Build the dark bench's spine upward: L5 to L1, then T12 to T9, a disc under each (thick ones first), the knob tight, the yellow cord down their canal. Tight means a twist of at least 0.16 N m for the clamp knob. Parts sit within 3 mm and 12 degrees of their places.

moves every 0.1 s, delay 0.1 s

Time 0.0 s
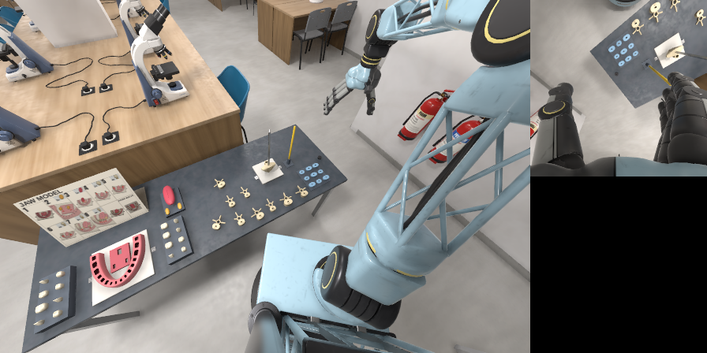C558 R590625415500600500401500516152t500408676i530590678m500590678r470590678e577518306

hold
Ri500503499r500503499
Ri500513494r500513494
Ri500520490r500520490
Ri500528483r500528483
Ri500522485r500522485
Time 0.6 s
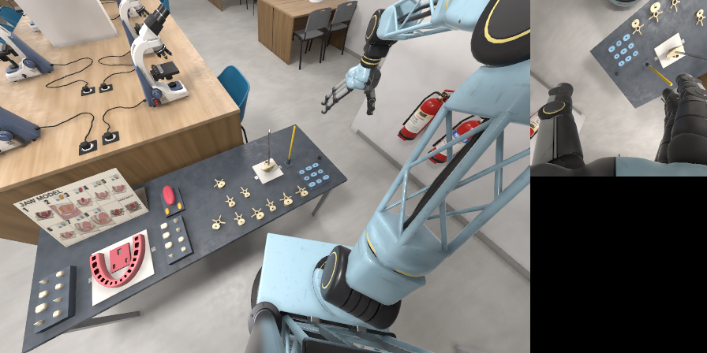C558 R590625415500600500401500516152t500408676i530610668m500590678r470610668e577518306

Ri500512491r500512491
Ri500506495r500506495
Ri500503497r500503497
hold
R499507498501501500500t500504500m500497500
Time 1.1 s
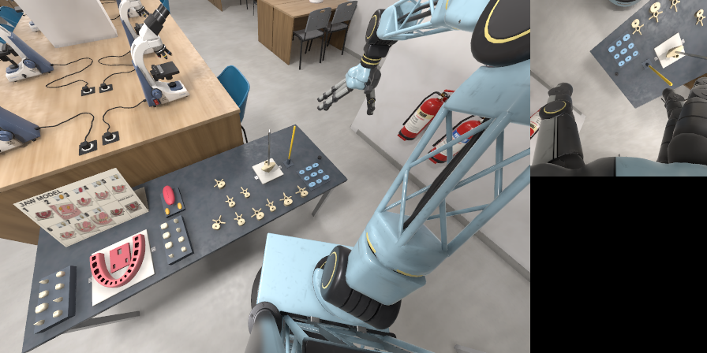C558 R590625415500600500401500516152t500407676i530622659m500590678r470622659e577518306

R497517496502502500500t500507500m500493500
R495528493504503499500t500510500m500490500
R494536492506503499500t500510500m500490500
R493543490507504499500t500510499m500490499
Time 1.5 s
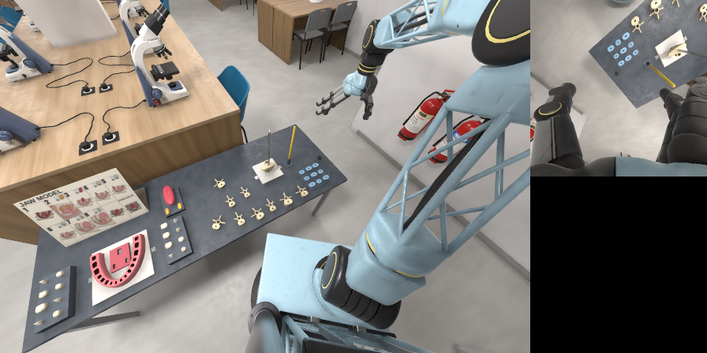C558 R588637413501600505402500520139t500418676i530621660m500579679r470621660e576518305

R492547489507505499500t500508499m500490499
R491549489507505499500t500507500m500489500
R492550489507505498500t500506500m500489500
R494550488508505498500t500507500m500489500
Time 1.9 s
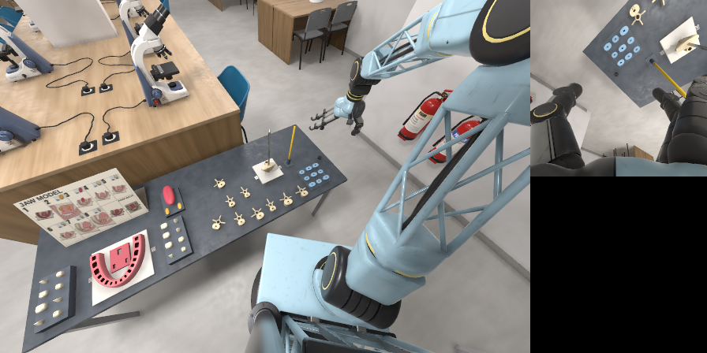C558 R585655409503599514404499526119t500425676i530621660m500568678r470621660e575518307

R494550488508505498500t500507500m500489500
R494549487508505498500t500508500m500489500
R494549488508505498500t500508499m500489500
R494544489507504498500t500509500m500488500
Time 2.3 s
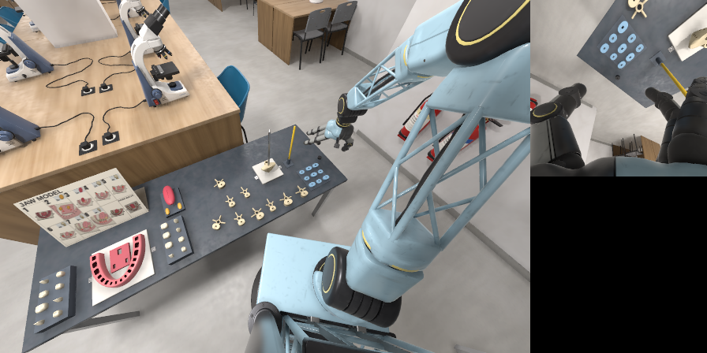C558 R582677404507597524406498534098t500433676i530621660m500555678r470621660e571522315

R495538491505504498500t500509500m500488500
R495533492505503498500t500509500m500488500
R495531492505503498500t500510500m500488500
R496532492504503498500t500509500m500495500
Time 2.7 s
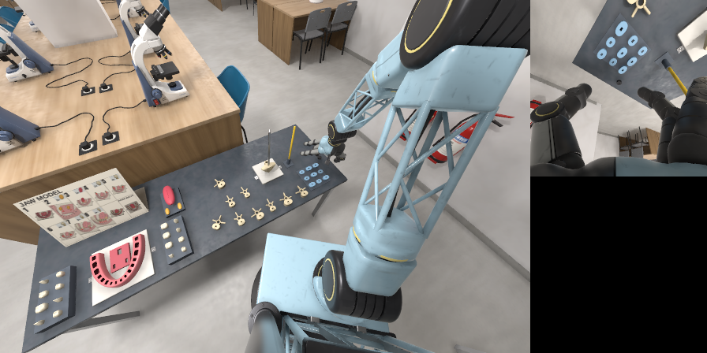C558 R580693400511594531408497539074t500443676i530621660m500540678r470621660e560527325

R496532493504503498500t500509500m500495500
R496534493505503497500t500510500m500496500e462525529
R494540491506504497500t500511500e457533534
R493547490506504497500t500512500e454542539
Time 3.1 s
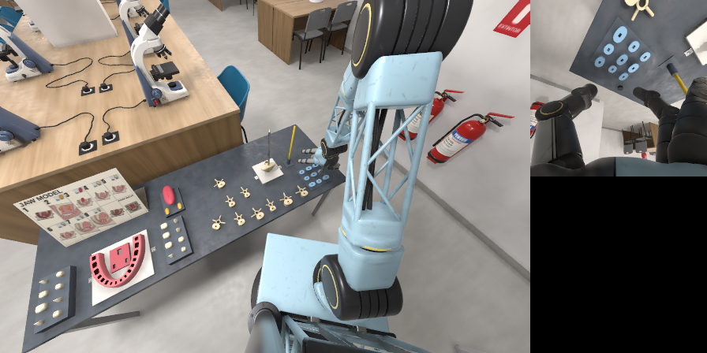C558 R578710397515591538410497544055t500455676i530621660m500533678r470621660e545538338

R491550490507504496500t500503499m500494499e462547540
R492548489507505496500t500512497i500501499m500480494r500501499e474548537
R494541490506505496500t500502500i500504497m500501500r500504497e479543530
R495533493504503497500t500502500m500503501e480537523
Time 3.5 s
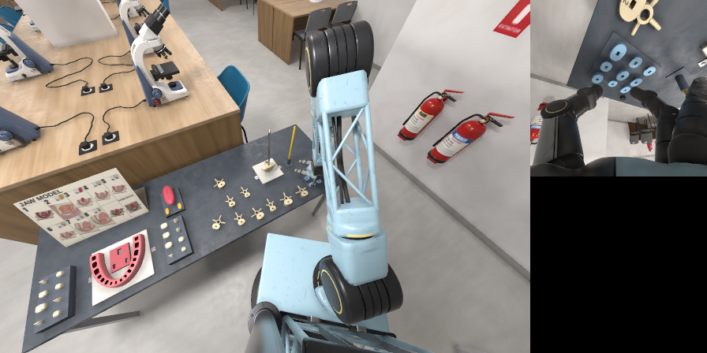C558 R575728393521587544413496550035t500464675i530620661m500522675r470620661e533557353

R497522496t500500501m500511503
R499513497
R500506499
R499502499500501500500
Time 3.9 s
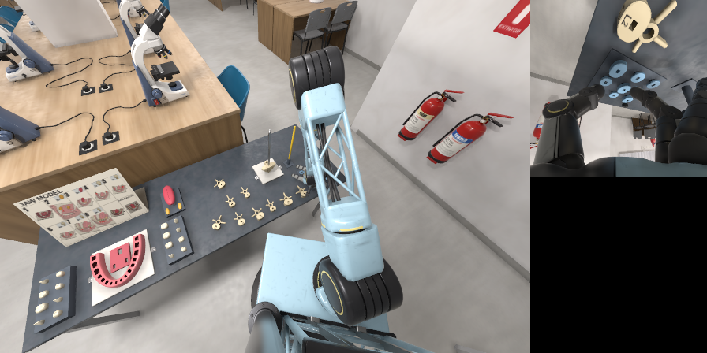C558 R574736391524586546414497551044t500465676i530624657m500531678r470624657e530565358

R499500500
hold
hold
R500501500
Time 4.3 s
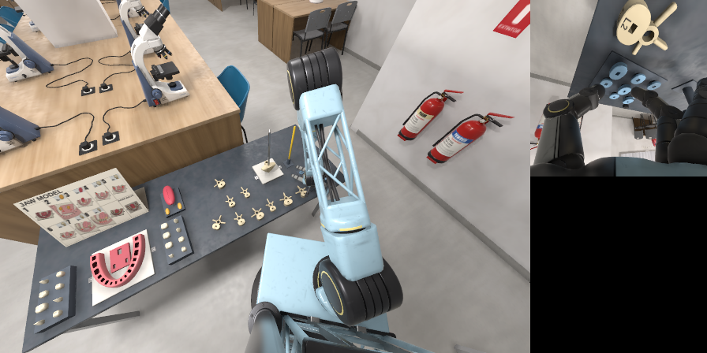C558 R574736391524586545415497552044t500465676i530625657m500532678r470625657e529565357

R501508500
R501516500
R500521500
R500522499
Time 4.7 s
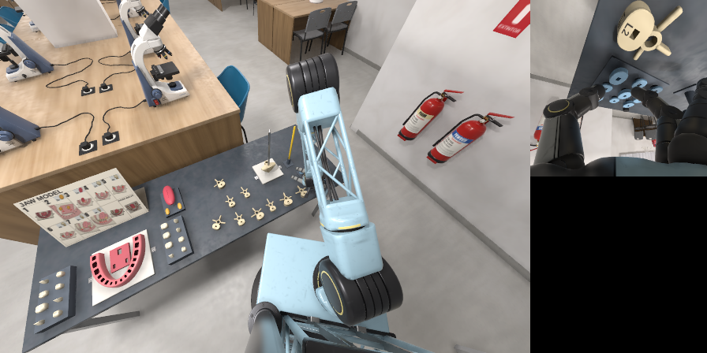C558 R574742392524586545414497552044t500465676i530625657m500532678r470625657e529571361

R500517498
R501510500
R500504500
hold
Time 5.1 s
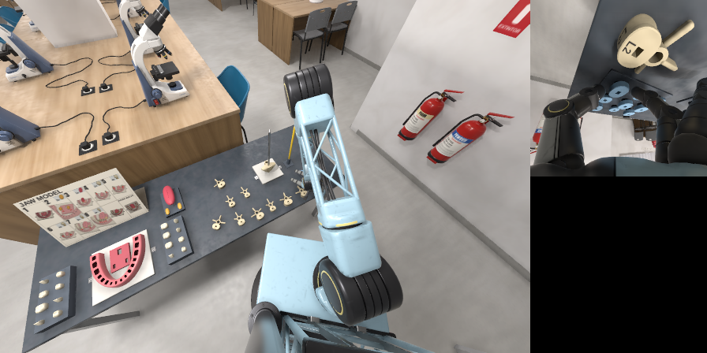C558 R574748391524586546414497552044t500465676i530625657m500532678r470625657e529576364

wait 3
R501500500t500503500m500497500
Rt500506500m500493500
R501500500t500509500m500490500
Rt500511500m500489500
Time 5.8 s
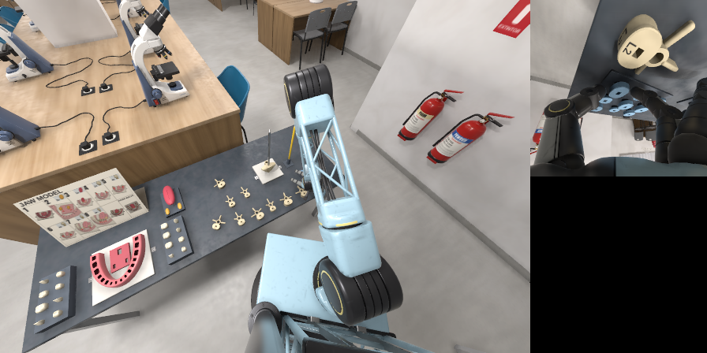C558 R574748391524586545414497552036t500468676i530625657m500528678r470625657e529576364

Rt500510500m500495500
R500499500t500499500m500498499
R500497500t500503498i500497502m500490496r500497502
R501493500t500508496i500493506m500481493r500493506
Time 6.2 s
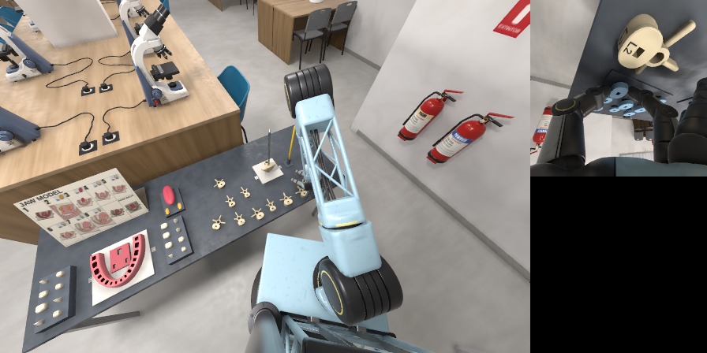C558 R574747391524586545414497552028t500473676i530624657m500525679r470624657e529576363

R501484500t500513495i500493506m500479492r500493506
R500477500i500492506r500492506
R499474500t500513496i500492506r500492506
R499475500i500492506r500492506
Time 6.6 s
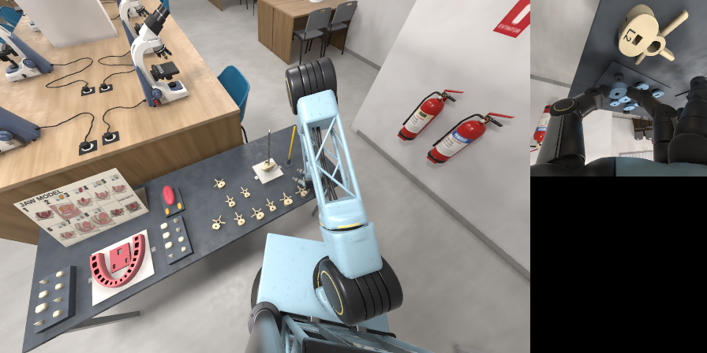C558 R575740391524586546414497552025t500473675i530616664m500522677r470616664e529567359

R500481501i500492505r500492505
R500488501i500492505r500492505
R501495500i500492505r500492505
Ri500492505r500492505
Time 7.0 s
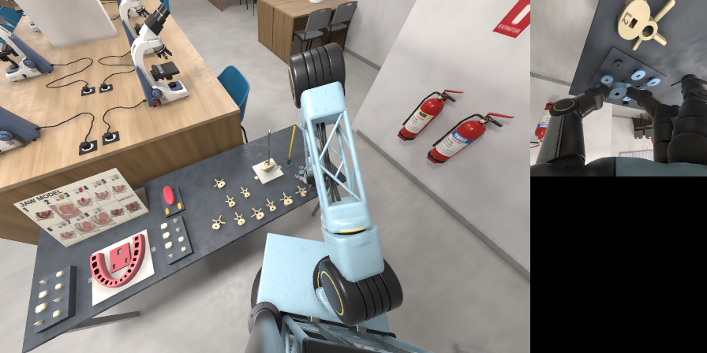C558 R574733392524586546414497552025t500473675i530606671m500522677r470606671e529561355

hold
hold
R492492502
R483483503
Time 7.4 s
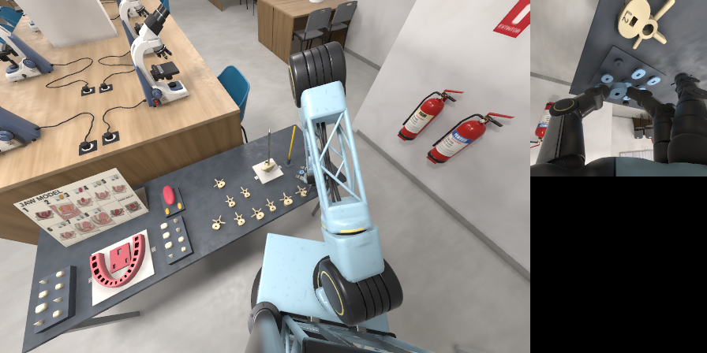C558 R574732391524586545415497552025t500473675i530599675m500522677r470599675e528560354

R474476501
R468472498
R464468496
R463465494500500499500
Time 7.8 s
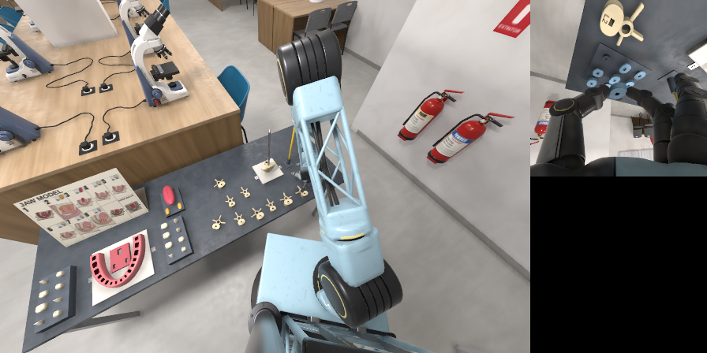C558 R562721391524586546414497552025t500473675i530599675m500522677r470599675e517549341

R465466494500499499500e473473458
R468469494e479475460
R472472495
R472475496
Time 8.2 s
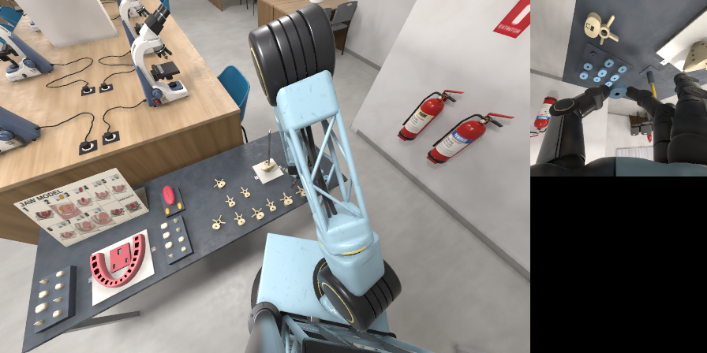C558 R546706389524585546414497551025t500473675i530599675m500522677r470599675e507538323

R473477497500499499500
R476477498
R478477499
R479478501
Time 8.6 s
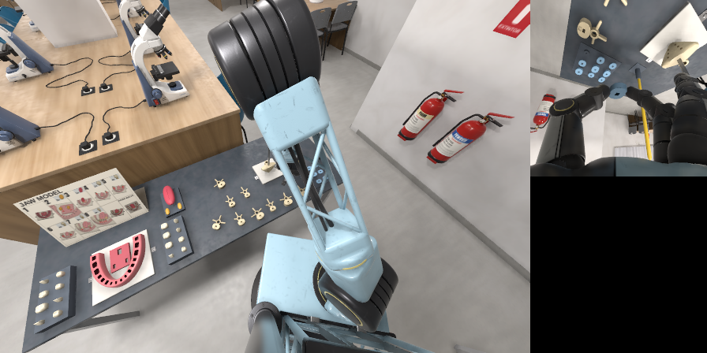C558 R537697387524585546413497550025t500473675i530599675m500522677r470599675e497533307

R480479502
R480478502501500499500
R480477502
R479477502
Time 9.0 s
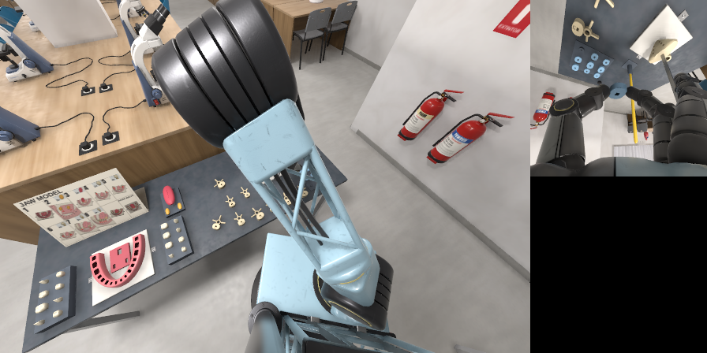C558 R527686388524585547413497550025t500473675i530599675m500522677r470599675e488532293

R477475505
R474470509500501499500e479506466
R473467512500502499500e479507468
R474464516500503499500e477511471
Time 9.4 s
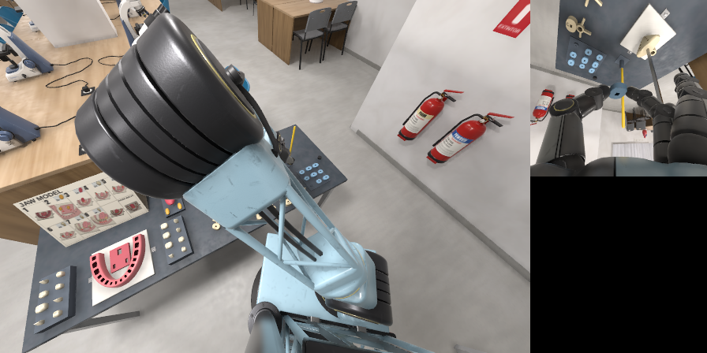C558 R517675391525585546414498550025t500474675i530599675m500522677r470599675e479534278

R473462520500504499500e477514477
R474462526500505500500e479516487
R479466532500506500500e480518501
R486472539500508500500
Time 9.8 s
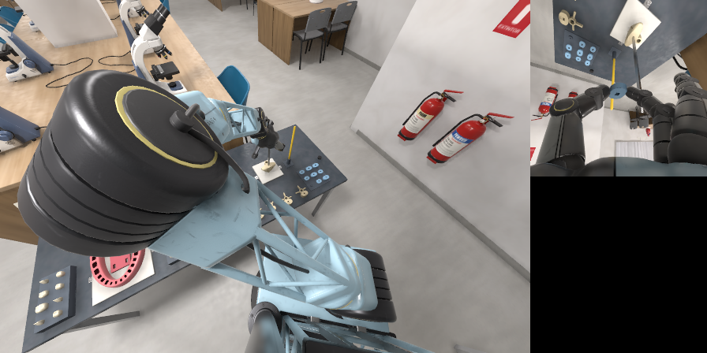C558 R506658400528585544417498556025t500474675i530599675m500522677r470599675e471540272

R493481540499508500500
R499494534499506500500
R503502524500503501500
R503503513500502501500
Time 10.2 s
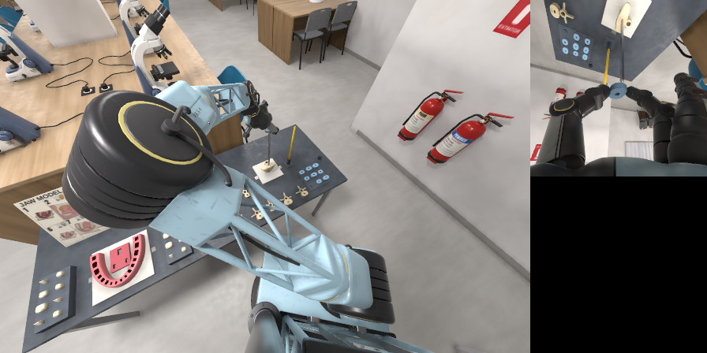C558 R503653416532586540423499564025t500474675i530599675m500522677r470599675e467547283

R503502505
hold
hold
hold
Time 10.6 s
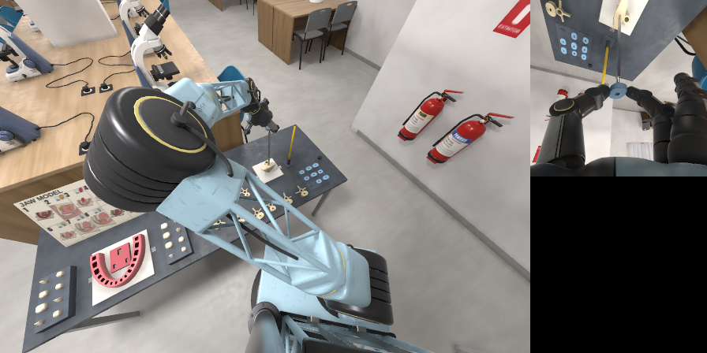C558 R504653417532586539424499565025t500474675i530599675m500522677r470599675e467548285

hold
hold
R500502500
R500504500500501500500
R500506500
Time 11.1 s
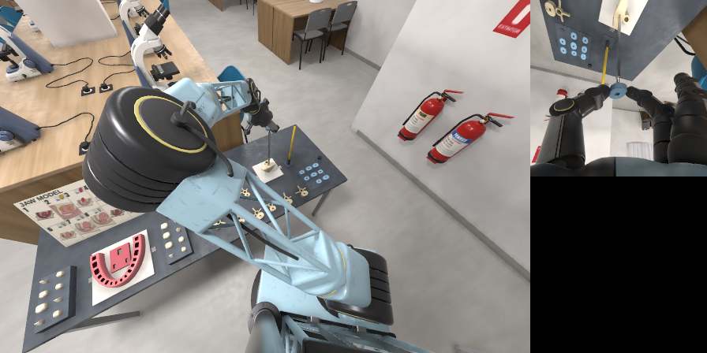C558 R504654417532586539424499565025t500474675i530599675m500522677r470599675e466548286

R500507500
R500507499
R500508499e496506501
R500508500
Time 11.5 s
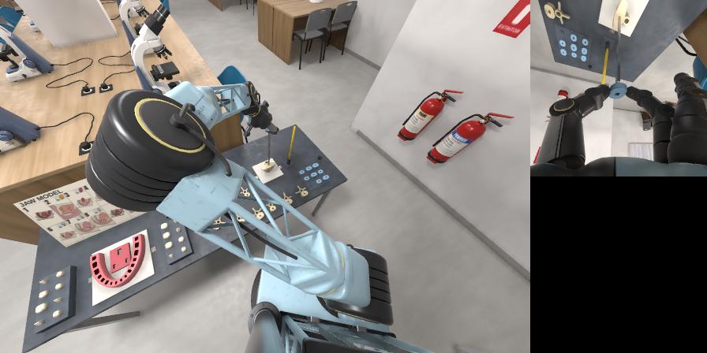C558 R504657417533586539425499566025t500474675i530599675m500522677r470599675e465550286

R500507500
R501506500
R501507500
R501505500
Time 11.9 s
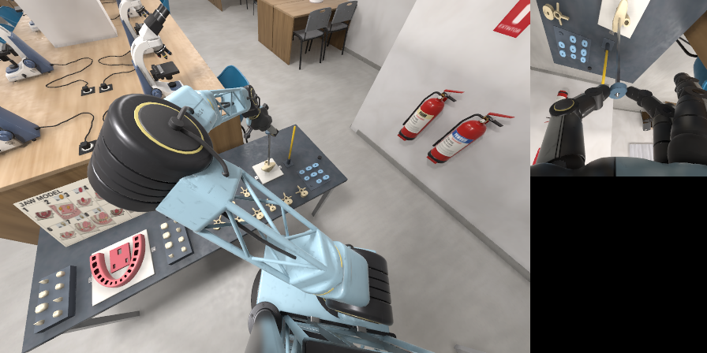C558 R504660417533586539425499566025t500474675i530599675m500522677r470599675e464551287

R501503500
hold
hold
hold
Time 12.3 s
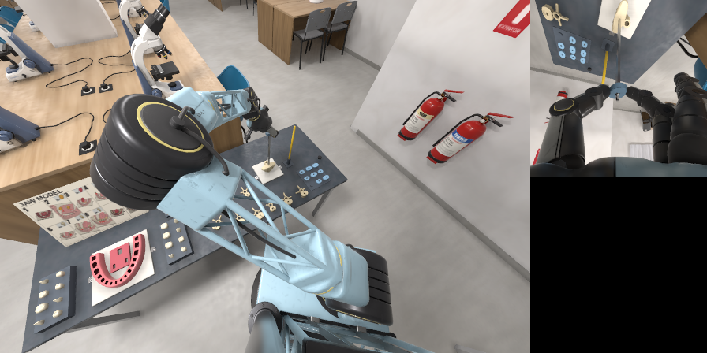C558 R504661417533586539425499566025t500474675i530599675m500522677r470599675e464551288

R500505500
R500512500
R500520500
R500525499
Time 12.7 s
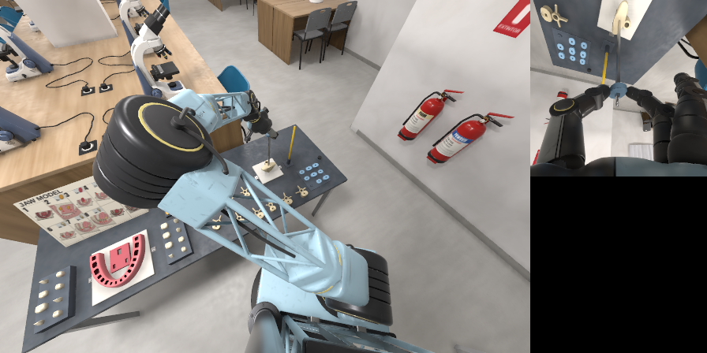C558 R504668417533586539425499566025t500474675i530599675m500522677r470599675e464553289

R500529500
R500532500e492516511
R500534500
R499535500t500513496i500499500m500482494r500499500
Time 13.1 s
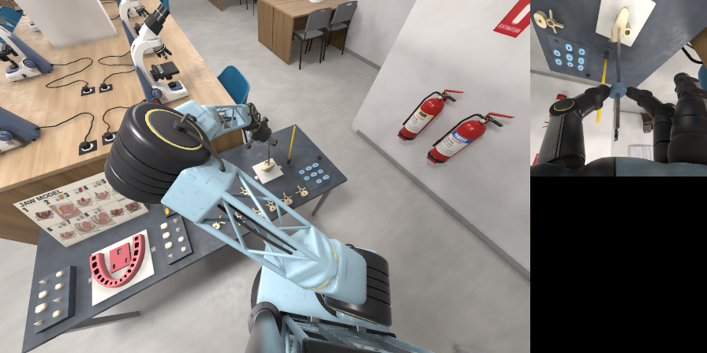C558 R504682418533586539425499566025t500474675i530599675m500522677r470599675e461560294

R500535500
R500535499
R501535500i500498501r500498501
R501534501
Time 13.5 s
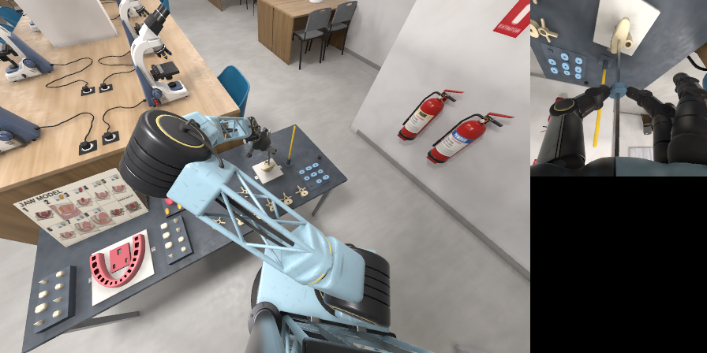C558 R504697418533586539425499566025t500474675i530597675m500522678r470597675e458567301

R501533500e495518513
R501533500e495519513
R501534500e497518515
R501534500e499517515
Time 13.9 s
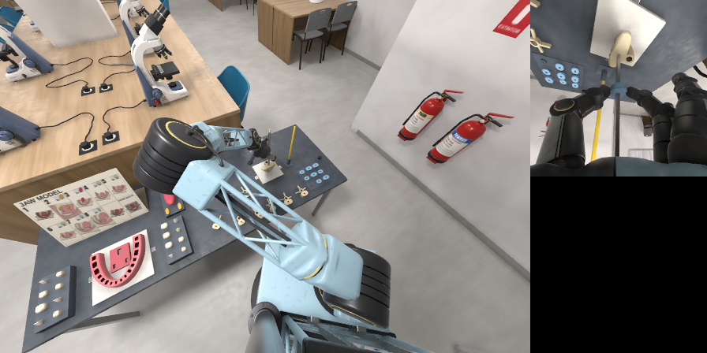C558 R504710418533586539425499566025t500474675i530596676m500522678r470596676e456576306

R500534500e499518515
R500533500
R500527500
R501521499
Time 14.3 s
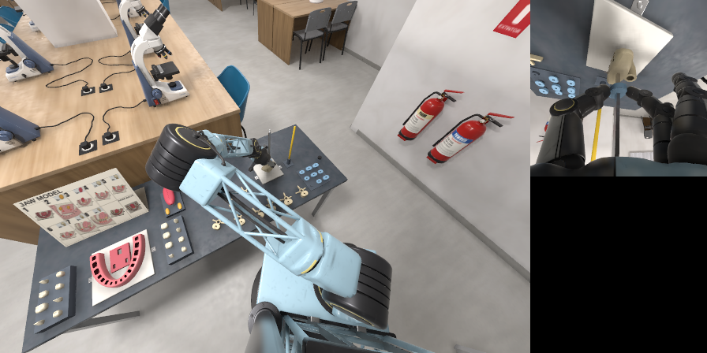C558 R504724417533586539425499566025t500474675i530596676m500522678r470596676e455584312

R501514499
R500508500
R500503500
hold
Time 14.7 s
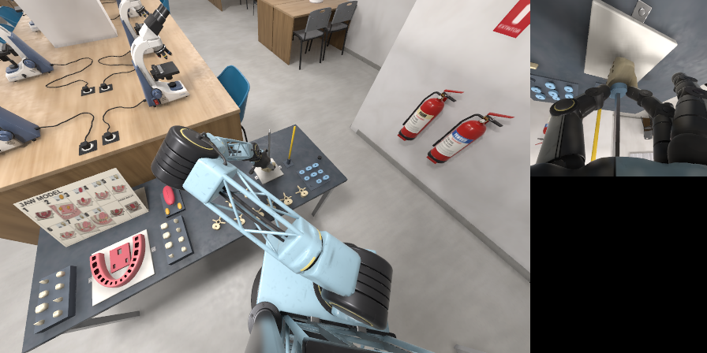C558 R504728418533586539425499566025t500474675i530596676m500522678r470596676e455586314

hold
Rt500506498m500490497
R501502500t500501500m500499500
Rt500499500m500501500
hold
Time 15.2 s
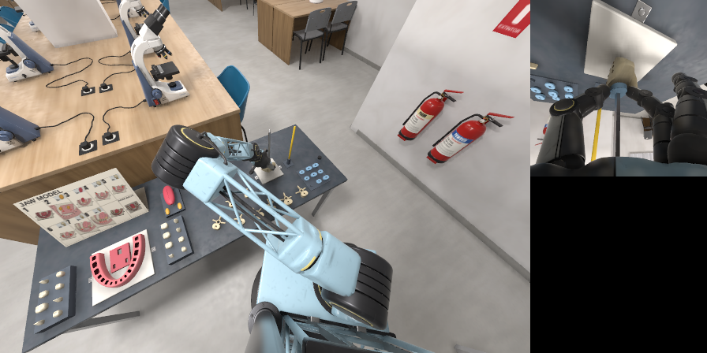C558 R504728418533586539425498566027t500473676i530596676m500523678r470596676e456586314

Rt500499499m500501500
R500502500t500499500m500502501
Rt500495500i500502499m500506501r500502499
Rt500490500i500515492m500513501r500515492
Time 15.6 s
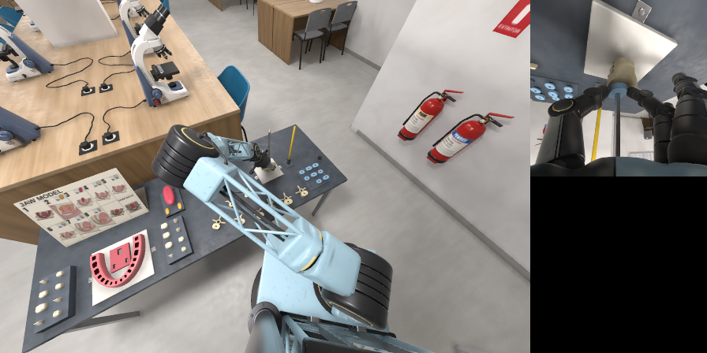C558 R504728418533586539425498566029t500471675i530596676m500523677r470596676e455586314

Rt500486500i500517490m500519501r500517490
Rt500492500i500516490m500520501r500516490
Ri500512491m500518501r500512491
R500500500i500512491m500506500r500512491
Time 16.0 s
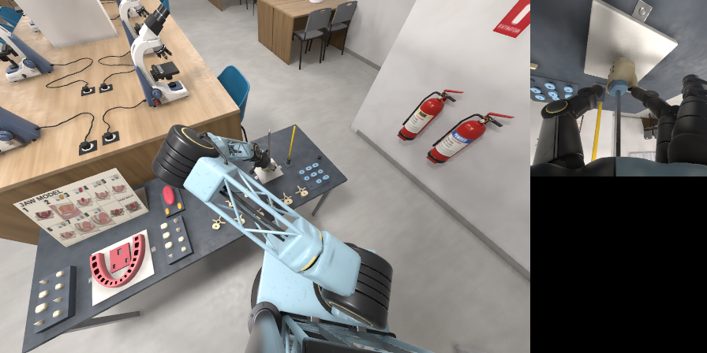C558 R504729417533586539425499566059t500460675i530615665m500542678r470615665e456586314

R497496497t500496500r500509492
R494492491500501500500t500494500i500506495m500500501
R489486481501504500500m500500501
R486482473501508500500
